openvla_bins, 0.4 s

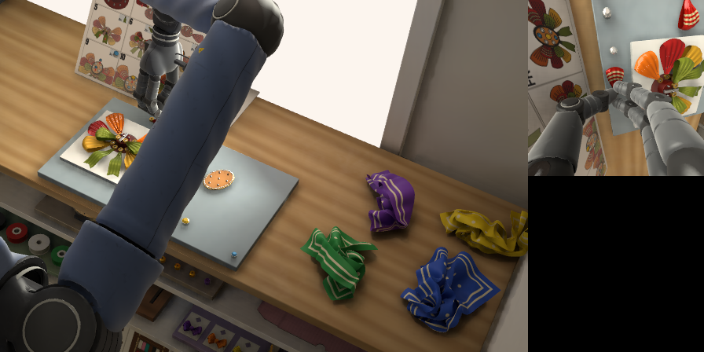R -250 -158 1981, -18 79 59, -58 39 -71, 0, tips 0 -9 176, 15 5 177, -15 5 177. Camera 1416, 8 -68 -73

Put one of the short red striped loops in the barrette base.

130 129 127 129 128 126 0 128 124 129 128 132 128 128 133 129
